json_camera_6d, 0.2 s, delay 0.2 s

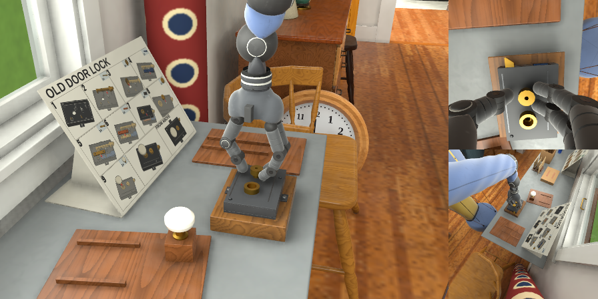R 64 35 973, 1 89 46, 93 16 -33, 29, tips 0 -27 176, 15 25 178, -15 25 178. Base. Camera 580, 0 -88 -47
{"arm": {"position": [0.064, 0.035, 0.973], "rotation": [0.368, -0.436, 0.821, 0.930, 0.161, -0.331], "gripper": 0.029, "thumb": [0.000, -0.027, 0.176], "index": [0.015, 0.025, 0.178], "middle": [-0.015, 0.025, 0.178]}, "base": [0.000, 0.000, 0.000]}

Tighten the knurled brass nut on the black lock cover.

{"arm": {"position": [0.063, 0.036, 0.969], "rotation": [-0.407, -0.426, 0.808, 0.914, -0.194, 0.358], "gripper": 0.029, "thumb": [0.000, -0.026, 0.177], "index": [0.015, 0.024, 0.178], "middle": [-0.015, 0.025, 0.178]}, "base": [0.000, 0.000, 0.000]}
